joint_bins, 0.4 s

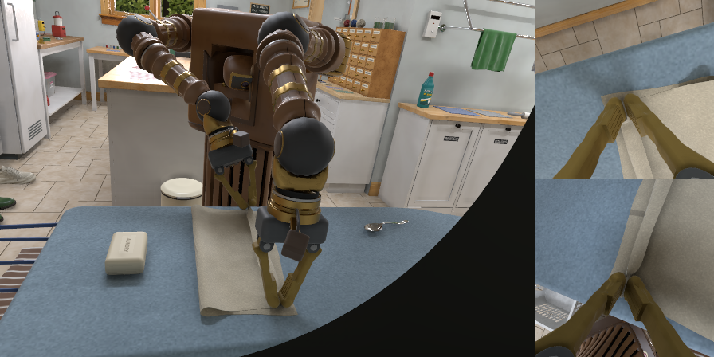R joints 91 -15 66 75 -95 -31 52, 403 268 907, 11 59 -80, 73 -60 -34, 2. L joints 99 4 -48 51 57 -57 0, 602 463 902, 12 5 -99, 70 -71 5, 2. Torso joints 432. Camera 973 629 1235, -81 -45 -37, -53 84 12

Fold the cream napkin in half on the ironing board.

128 128 128 128 128 128 130 63 129 128 129 130 129 129 127 63 128
